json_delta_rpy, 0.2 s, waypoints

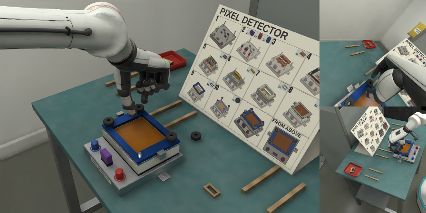R 576 -10 101, 0 -1 -100, 98 20 0, 21, tips 21 37 176, 21 97 178, 9 61 105, -14 57 94, -30 56 85. Base. Camera 68 -517 611, 61 52 -59, 64 -77 -2

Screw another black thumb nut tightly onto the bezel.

{"arm": {"position": {"x": 0.9, "y": -0.3, "z": 0.2}, "rotation": {"roll": 0.6, "pitch": -0.4, "yaw": 24.0}, "thumb": {"thumb_x": -0.2, "thumb_y": -0.2, "thumb_z": 0.0}, "index": {"index_x": -0.5, "index_y": -0.9, "index_z": -0.1}, "middle": {"middle_x": -0.2, "middle_y": 0.3, "middle_z": 0.4}, "little": {"little_x": 0.3, "little_y": 0.0, "little_z": 0.1}}, "base": {"forward": 0.1, "left": 0.1, "turn_left": 0.0}}
